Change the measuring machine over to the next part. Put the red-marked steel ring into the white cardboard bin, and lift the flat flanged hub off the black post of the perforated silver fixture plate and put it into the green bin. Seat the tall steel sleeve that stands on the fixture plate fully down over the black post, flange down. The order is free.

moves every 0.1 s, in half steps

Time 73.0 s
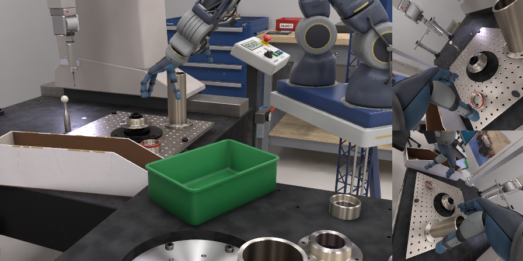C519 R503560592500600500407500464080t513490603i518589604m503589605r489590602e576451590 L478576548500600500591500459081t513508604i518413605m503413605r490412602e560471527

R502498500 L438516581500524500500
L438516581500524500500
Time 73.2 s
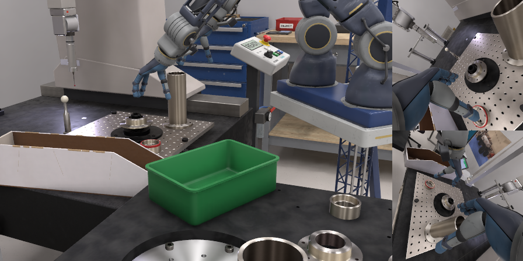C519 R503560592500600500407500464080t513490603i518589604m503589605r489590602e576451590 L471578557500600500587500451081t513508604i518413605m503413605r490412602e555477534

L438518581500524502500
L440524579500526502500
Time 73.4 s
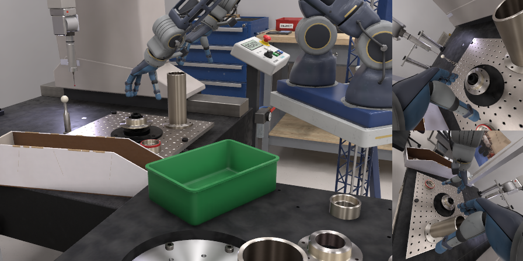C519 R503560592500600500407500464080t513490603i518589604m503589605r489590602e577451590 L466580564500600500583500445081t513508604i518413605m503413605r490412602e550484540

L446536570500524502500
L460558553502516500500
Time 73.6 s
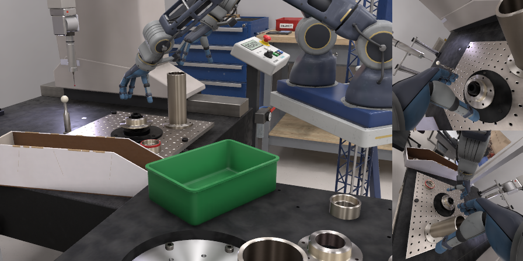C519 R503560593500600500407500464080t513490603i518589604m503589605r489590602e577451590 L459584572500600499578499437081t513508604i518413605m503413605r490412602e545493544

L474570535502508500500
L488562516e476552507
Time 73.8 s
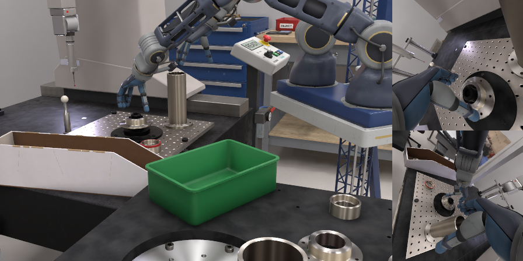C519 R503560593500600500407500464080t513490603i518589604m503589605r489590602e577451590 L456592576501600500576499434081t513508604i518413605m503413605r490412602e541501546

L497546503e485534503
L500536500
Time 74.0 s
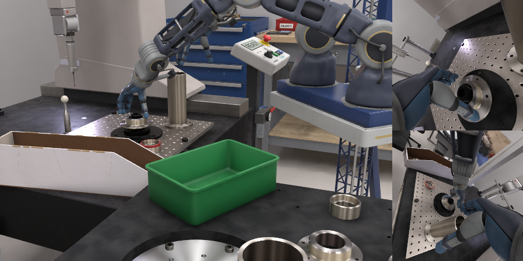C519 R503560593500600500407500464080t513490603i518589604m503589605r489590602e576451590 L456599576500600500575500434081t513508604i518413605m503413605r490412602e539505546

L502526498
L504512501
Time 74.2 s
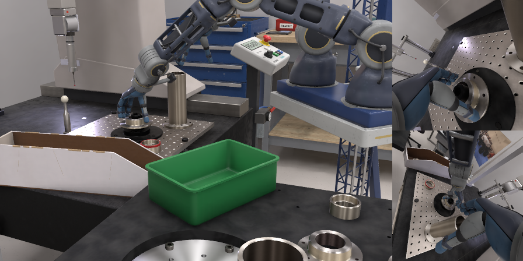C519 R503560593500600500407500464080t513490603i518589604m503589605r489590602e576451590 L456601576500600500575500434081t513508604i518413605m503413605r490412602e539507546

hold
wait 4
L502496498
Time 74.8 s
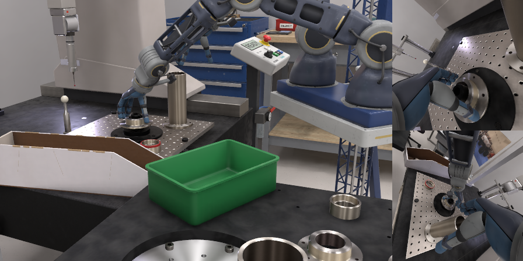C519 R503560592500600500407500464080t513490603i518589604m503589605r489590602e576451590 L456601576500600500576500434081t513508604i518413605m503413605r490412602e538507546

hold
L502496498
hold
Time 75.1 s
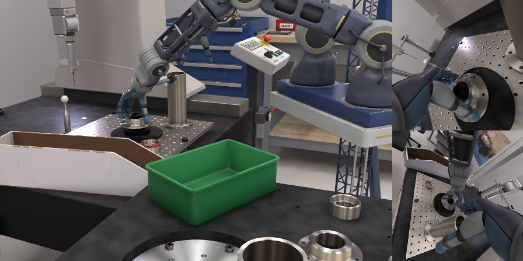C519 R503560592500600500407500464080t513490603i518589604m503589605r489590602e576451590 L456601576500600500576500434081t513508604i518413605m503413605r490412602e538507545

hold
Lt500495500i500504500m500505500r500505500
hold
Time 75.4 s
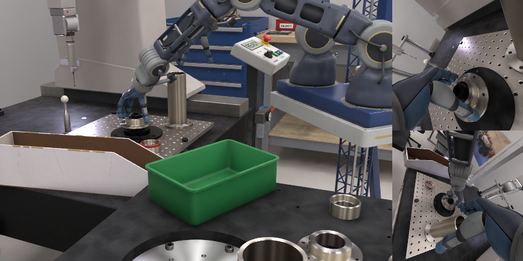C519 R503560592500600500407500464080t513490603i518589604m503589605r489590602e576451590 L456601576500600500576500434080t513507604i518415605m503414605r490414602e539507545

Lt500494500i500504500m500505500r500505500
Lt500494500i500505500m500505500r500505500
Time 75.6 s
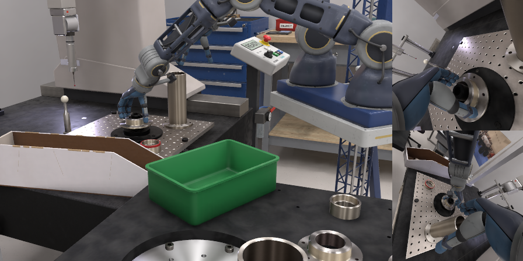C519 R503560592500600500407500464080t513490603i518589604m503589605r489590602e576451590 L456601576500600500576500434073t513503604i518418605m503418605r490417602e539507545

Lt500494500i500505500m500505500r500505500
Lt500494500i500505500m500505500r500505500
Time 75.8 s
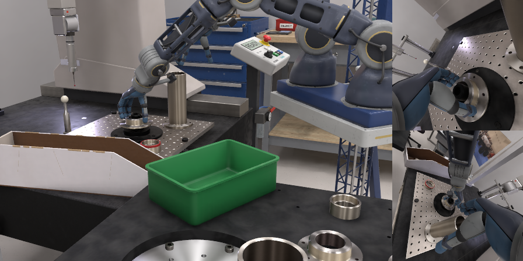C519 R503560592500600500407500464080t513490603i518589604m503589605r489590602e576451590 L456601576500600500576500434066t513500604i518421605m503421605r490421602e539507545

Lt500499500i500505500m500505500r500505500
Li500505500m500505500r500505500
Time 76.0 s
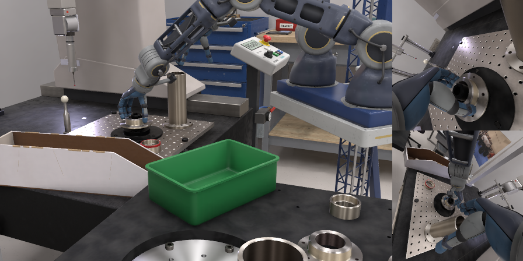C519 R503560592500600500407500464080t513490603i518589604m503589605r489590602e576451590 L456601576500600500576500434063t513499604i518424605m504423605r490424602e538507545

Lt500495500i500501500m500501500r500505500
Lt501479500i500508501m500504500
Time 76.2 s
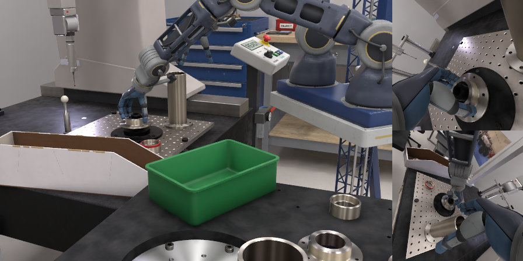C519 R503560593500600500407500464080t513490603i518589604m503589605r489590602e576451590 L456601576500600500576500434063t513500604i518424605m503424605r490427602e538507545

Lt502464495i500517499m500508499
Lt503458491i499523498m500512498
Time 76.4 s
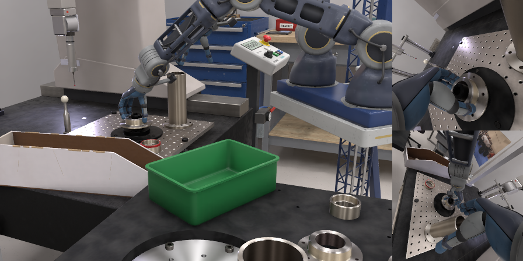C519 R503560592500600500407500464080t513490603i518589604m503589605r489590602e576451590 L456601576500600500576500434060t513496605i518424606m503424605r490428602e539507545

hold
Rt500504501i500495501m500495500r500495500 L502492500t502460491i499524497m500513498r500506500
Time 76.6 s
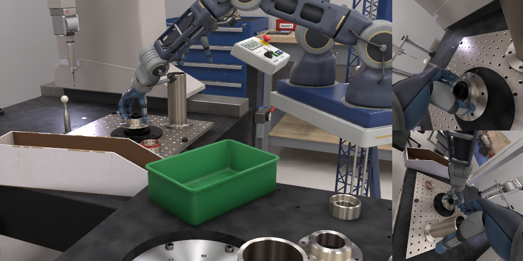C519 R503560592500600500407500464080t513490603i518589604m503589605r489590602e576451590 L456601576500600500576500434059t513495605i518424605m503424605r490428602e538507545

L502474500
Rt500504501i500495501m500495500r500495500 L503450497m501514498
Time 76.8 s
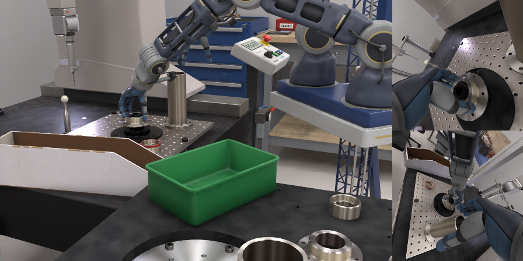C519 R503560593500600500407500464079t513493604i518584605m503585605r490585602e576451590 L456598576500600500576500434059t513496605i518424605m503424605r489430602e539506546

Rt500507501i500497500m500499500 L507420487500498502500
Rt500502500i500499500m500499500 L517416467500496500500
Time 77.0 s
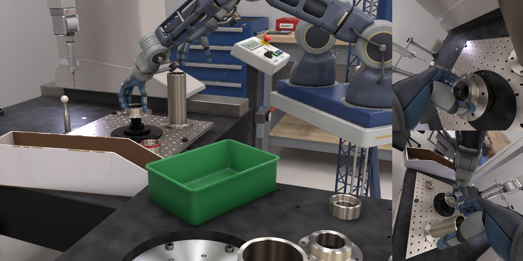C519 R503560593500600500407500464073t513497605i518582606m503584605r490584602e576451590 L457589574500600500576500435059t513496605i518425605m503424605r489430602e541500545

Rt500507501i500497500m500498500r500499500 L532440435500492500500
Rt500499500i500501500 L542472407500490500500e523440441
